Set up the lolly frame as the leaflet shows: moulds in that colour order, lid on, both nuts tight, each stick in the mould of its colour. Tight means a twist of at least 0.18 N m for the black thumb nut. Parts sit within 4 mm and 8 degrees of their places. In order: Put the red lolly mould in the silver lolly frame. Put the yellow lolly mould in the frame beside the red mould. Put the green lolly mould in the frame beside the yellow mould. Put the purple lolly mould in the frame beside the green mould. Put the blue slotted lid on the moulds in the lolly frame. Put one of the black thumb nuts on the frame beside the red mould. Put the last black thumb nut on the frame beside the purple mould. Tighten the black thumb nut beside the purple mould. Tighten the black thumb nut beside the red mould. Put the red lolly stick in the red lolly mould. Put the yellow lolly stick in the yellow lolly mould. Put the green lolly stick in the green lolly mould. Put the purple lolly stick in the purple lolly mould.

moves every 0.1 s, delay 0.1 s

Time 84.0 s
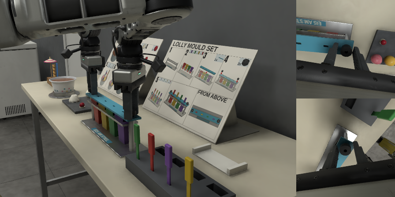C516 R489571440500600500480500402037e507497372 L452571502500600500450500586037e388503533

R500499501500445500500e500499501 L500500500500445500500e500498500
R500500500500445500500 L500500500500445500500
R500500500500445500500 L500499500500445500500
R500500500500446500500 L500500500500445500500
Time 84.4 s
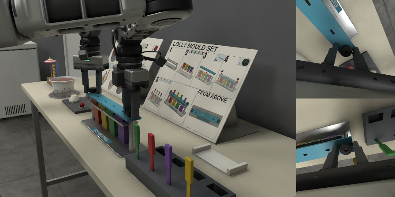C516 R489570440500600500559500419037e507497373 L452570502500600500402500521037e389502533

R500500500500446500500e500499500 L500500500500445500500e501498499
R500500500500445500500 L500500501500445500500
R500500500500445500500 L500500500500445499500
R500500500500445500500 L500500500500445500500
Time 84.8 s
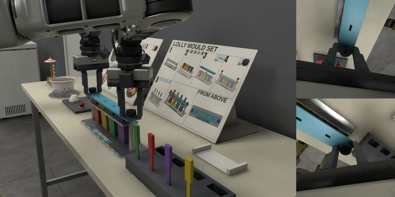C516 R489570440500600500599500489037e507498373 L452570502500600500419500442037e389502533

R500500501500445500500 L500500500500446500500
R500500500500445501500e500499500 L500500500500446500500e501498499
R500500500500445501500 L500501500500445500500
R500499500500445500500 L500500500500445500500
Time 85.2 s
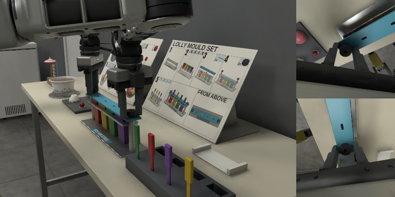C516 R489571440500600500575500566037e507498372 L452571502500600500488500401037e388503534

R500500500500445500500 L500501500500445500500
R500500500500445500500 L500500500500445500500
R501500500500445500500e500499500 L500500499500445500500e500497500
R500500500500445500500 L500500499500445500500
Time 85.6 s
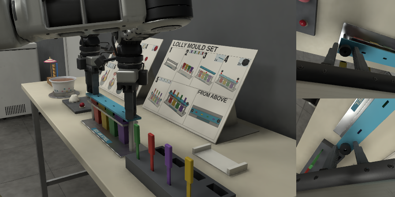C516 R489570440500600500502500600037e507499372 L452571502500600500565500424037e388503534

R500500500500446500500 L500500500500445501500
R500501500500451500463 L499500500500451501463
R500500500500480500500 L500500500500480500500
R500500500500513500500 L500500500500513500500
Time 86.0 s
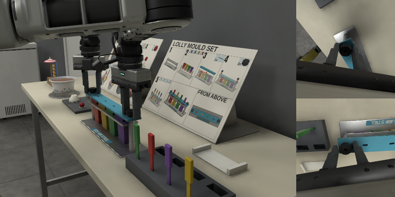C516 R489570440500600500430500571037e507500372 L452571502500600500600500494026e388503534

R500500500500537500500e500496501 L500500500500537500500e500497499
R500500500500549500500 L501500500500550500500
R500500500500554500500 L501500500500554500500
R500500500500555500500 L501500499500555500500
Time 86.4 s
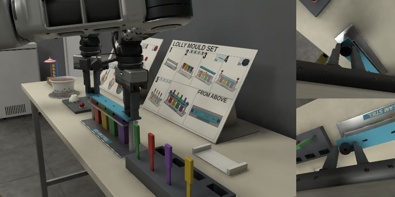C516 R489570440500600500477500597026e507499372 L452571502500600500582500443025e388503533

R500500500500555500500e500498500 L501500499500555500500
R500500501500555500500 L501500499500555500500
R500500501500555500500 L501500499499556500500e500498500
R500500501501555500500 L501500499499556500500
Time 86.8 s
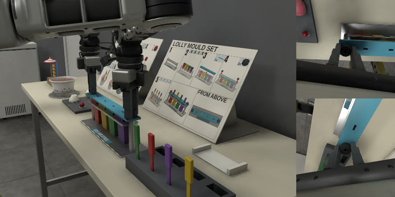C516 R489570440500600499548500588025e507499372 L452571502500600500524501403025e388503534

R500500501500555500500e500498500 L501500499500555500500
R500500501500555500500 L501501499500555500500
R500500501500555499500 L501501499499555500500
R500500501500555499500e500497500 L501501499499555500500
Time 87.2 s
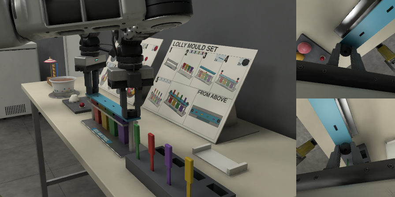C516 R489570440500600499599500514025e507498372 L452571502500600500436500423025e388503534

R500500501501555499500 L501501499500556500500
R500500501501555499500 L501501499500556500500e500497500
R500500501500555500500e500497500 L501501499500555500500
R500500501500555500500 L501501499500555500500
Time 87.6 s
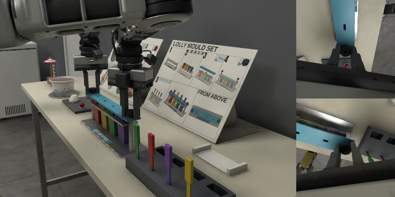C516 R489570440500600500577500436025e507498372 L452571502500600500400500496025e388502533

R500500501500555499500 L501501499500555500500
R500500501500555499500 L501501499500555501500
R500500501500555500500e499495502 L501501499500555501500
R500500500500555500500 L500501499500556500500
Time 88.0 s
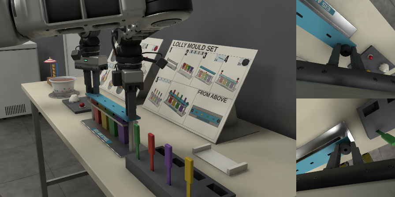C516 R489571440500600500515500401025e507497372 L452571502500600500423500564025e388502534

R501500500500554500500 L500501499500556500500
R501501500500550500500 L500501499500552500500e500498500
R501501500500531500500 L500501499500532500500
R501501500500511500500 L500501499500511500500
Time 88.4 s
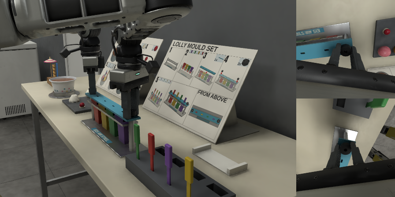C516 R489571440500600500439500421025e507496373 L452571502500600500494500600024e388503534

hold
hold
R500501500500490500515 L500501499500489500515
R500501500500479500512 L500501499500476500513
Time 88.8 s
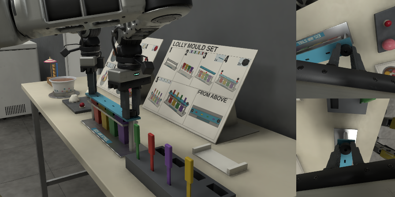C516 R489571440500600500432500427025e507496373 L452571502500600500504500600024e388502533

R500501500500467500500 L500501500500463501500
R500501500500459500500 L500501500500453500500
R500501500500455500500 L500501501500449500500
R500501500500454500500 L500501501500448500500e500499500
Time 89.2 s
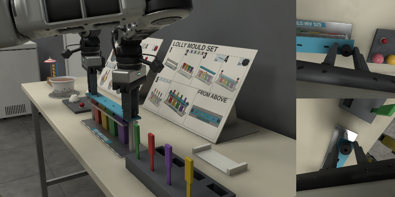C516 R489571440500600500471500404037e507497373 L452571502500600500454500589037e389503533

R500501500500454500500 L500501500500447500500
R500501500500454500500 L501501500500448500500
R501501500500455500500 L500501500500448500500
R501501501500455500500e500499500 L500501500500448500500e500498499
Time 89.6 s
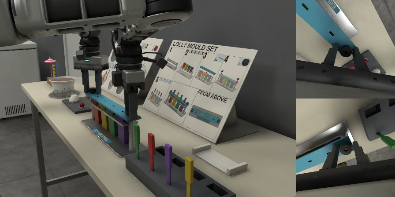C516 R489571440500600500539500408037e507498372 L452571502500600500405500530037e388503534

R500500500499454500500 L500501500500448500500
R500500500500454500500 L500501500500448500500
R501500500500454500500 L500500500500448500500
R500500500500454500500 L500500500500448500500e500497500
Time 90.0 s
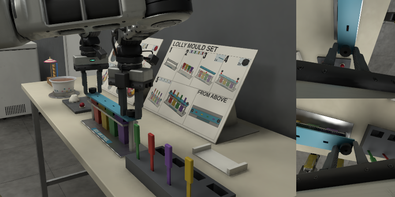C516 R489571440500600500589500454037e507498372 L452571502500600500411500454037e388503533

R500500500500455500500 L500500500500448500500
R500500500500455500500 L501501500500448500500
R500500500500454500500 L500501501500448500500
R500500500500454500500e500499499 L500501501500448500500
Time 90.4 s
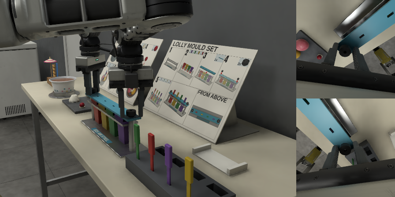C516 R489571440500600500598500521037e507499372 L452571502500600500470500404037e389502533

R500500500500455500500 L500500501500448500500
R500500501500455500500 L500500500500448500500e502498499
R500500501500454500500 L500501500500448500500
R500500500500454500500 L500501500500448500500
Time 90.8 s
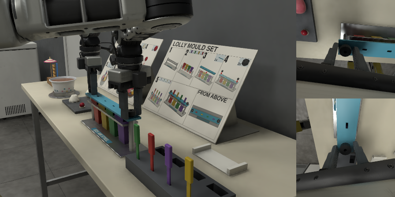C516 R489571440500600500555500584037e507499372 L452571502500600500555500417037e388503534

R500500500500455500500e500498499 L500501500500448500500
R500501500499460500463 L500501500500454500463
R500500500499485500500 L500501500500481500500
R500500500500512501500 L500501500500513500500
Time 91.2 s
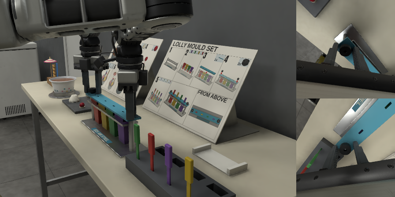C516 R489571440501600499498501600025e507499372 L452571502500600500596500471026e388503534

R500500500500526500500 L501501500500537500500e500496500
R500500500500528500500 L501501500500550500500
R500500500500528500500 L501501500500555500500
R500500500500528500500 L501501500500554500500
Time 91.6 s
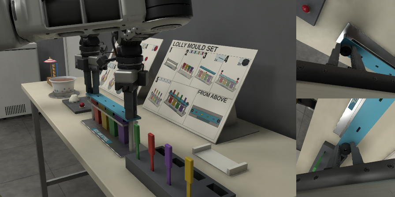C516 R489571440500600500528500596024e507499372 L452571502500600500572500431026e388502533

R500500500500528500500 L501501500500545500500
R500500500500527500500e500497500 L501501500500535500500
R500500500500527500500 L501500500500530500500
R500500500500528500500 L501500500500529500500
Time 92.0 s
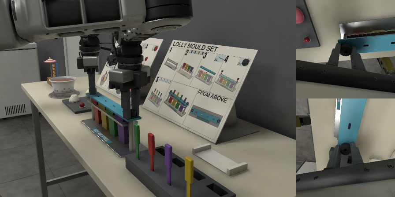C516 R489571440500600500565500576024e507499372 L452571502500600500514500401026e388503534

R500500501500528500500 L501501500500528500500
R500500501500527500500 L501501500500528500500
R500500501500527500500 L501501500500529500500
R500500500500528499500 L501501499500529500500e503498499
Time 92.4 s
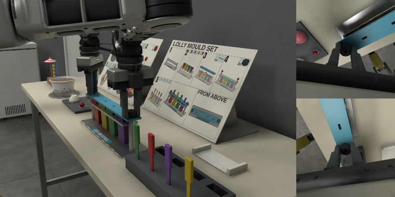C516 R489571440500600500590500543024e507499372 L452571502500600500472500404026e388503534

R500500500500528499500 L501501499500528500500
R500500500500527500500 L501501499500528500500
R500500500500527500500e499497502 L501500499500528500500
R500500500500528500500 L501501499500529500500
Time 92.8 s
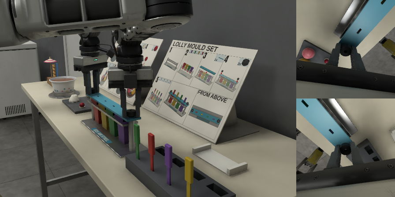C516 R489571440500600500600500503024e507499372 L452571502500600500436500423026e388503534

R500500500500528500500 L501501499500529500500e500498500
R500500500500527500500 L501501499500529500500
R500500500500527500500 L501501499500529500500
R500500500500526500500 L501501499500528500500
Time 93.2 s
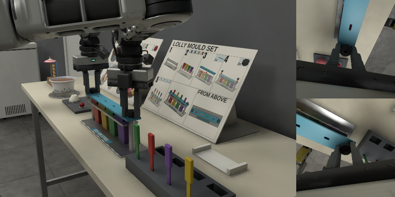C516 R489571440500600500590500457024e507498372 L452571502500600500408500460026e388503533

R500500500500520500500 L501501499500522500500
R500500500500495500500 L500500500500495500500
L500500501500487500500
hold
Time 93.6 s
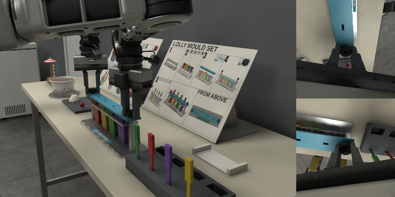C516 R489571440500600500585500447024e507498372 L452571502500600500404500471026e388503534

hold
hold
R500500500500511500500
R500501500500523500500
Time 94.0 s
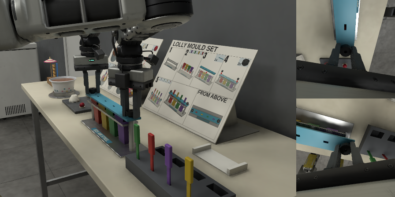C516 R489571440500600500582500442024e507498372 L452571502500600500405500470026e388503534

R500501500500528500500
R500501500500528500500
R500501500500528500500e500497499
R500501500500527500500
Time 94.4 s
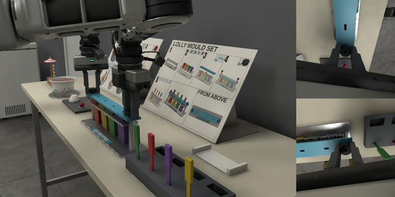C516 R489571440500600500557500418024e507499372 L452571502500600500405500470026e388503534

R500501500500521500500
R500500500500500500500 L500500500500500500500
hold
hold
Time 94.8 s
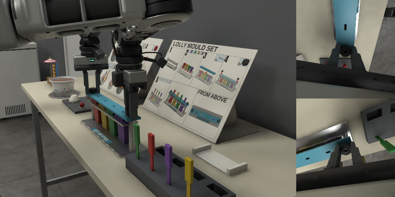C516 R489571440500600500543500410024e507498372 L452571502500600500405500470026e388503534

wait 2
R500500500500501500500 L500500500500502500500
R500500500500515500500 L500500500500512500500
R500500500500530500500 L500500500500523500500
R500500500500532500500 L500500500500525500500
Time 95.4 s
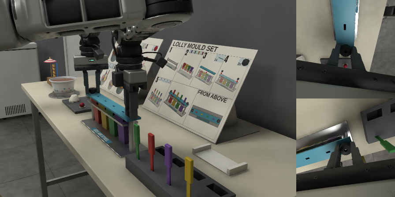C516 R489571440500600500530500405024e507498372 L452571502500600500402500481026e388503534

R500500500500527500500 L500500500500521500500
R500500500500517500500 L500500500500512500500
hold
hold
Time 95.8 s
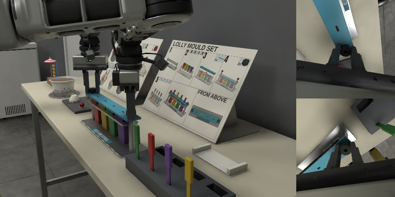C516 R489571440501600500500500400024e507498372 L452571502500600500400500505025e388503534

L500500500500511500500
L500500500500523500500
L500500500500527500500
L500500500500527500500
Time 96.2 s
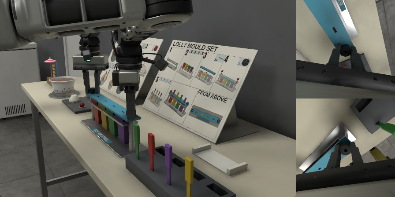C516 R489571440501600500499500400024e507498372 L452571502500600500402500521024e388504534

R500500500500500500500 L500500500500493500500
hold
hold
hold
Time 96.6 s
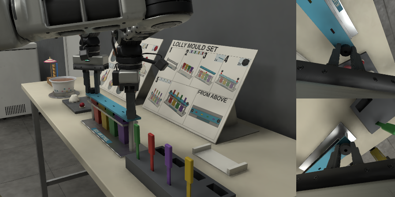C516 R489571440500600500499500400024e507498372 L452571502500600500404500527024e388504534

hold
L500500500500514500500
L500500500500529500500
L500500500500533500500
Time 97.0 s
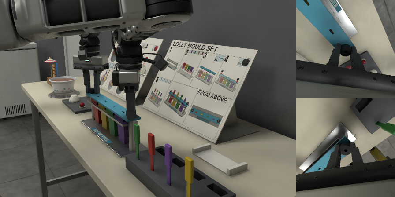C516 R489571440500600500500500400024e507498372 L452571502500600500408500538025e388504534

L500500500500529500500
L500500501500517500500
hold
L500500500500502500500
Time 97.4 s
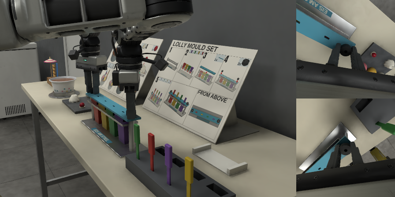C516 R489571440500600500500500400024e507498372 L452571502500600500424500565026e388505534

hold
R500500500500500500514 L500500500500501500514
R500500500500500500513 L500500500500501500511
hold
hold
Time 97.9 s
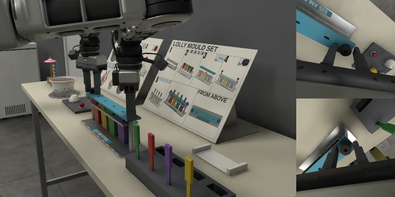C516 R489571440501600500500500400037e507498372 L452571502500600500425500566037e388505534

R500498500 L500498500
R500489499 L500487500e499492500
R500481497500497500500 L499476501e497487500
R502481492500488500503 L494477506500498500504e491489501
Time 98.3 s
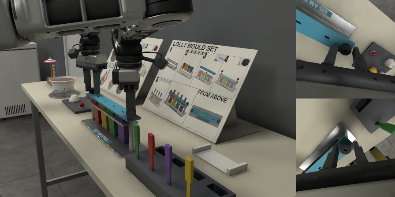C516 R489567440501600500500500400037e507496371 L452567502500600500425500566037e387502534

R505486485500478500500 L488483514500495500500
R507489481500469500495 L481486526500492500500
R507492477499464500494 L474488536500489500500
R507495475499462500500 L470490541500487500500
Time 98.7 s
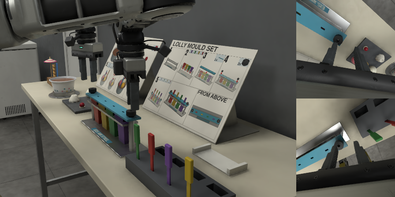C516 R491561433501600500537500407034e506495362 L445559511500600500419500559041e375500535

R508497474500461500500 L469492542500487501504
R509497474500461500500 L469493542500487501500
R509498475499461500497 L469493541500487500500
R509499475499461500507e492500474 L474495533500489500500
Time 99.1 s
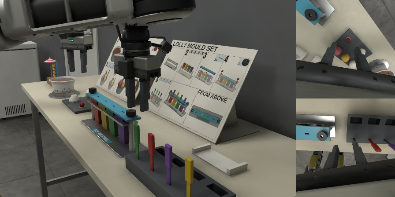C516 R495560421501600500582500443031e504497349 L432556529500600500409500542045e357502534

R508501475499461500500 L481497523501492500500e483501496
R509501475500461500500 L490498512e492498498
R509502474500461500500 L497499504500499500504e498497499
R509504474499461500500
